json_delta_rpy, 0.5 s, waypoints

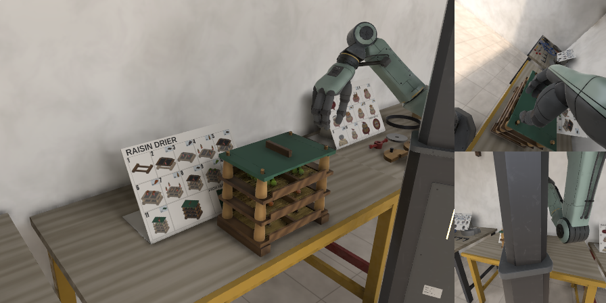R -51 348 364, -3 -1 -100, -89 46 2, 48, tips 19 22 149, 31 90 150, 9 89 150, -13 48 79. Base. Camera -1239 168 782, 84 36 -41, 40 -92 1

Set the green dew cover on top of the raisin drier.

{"done": true}
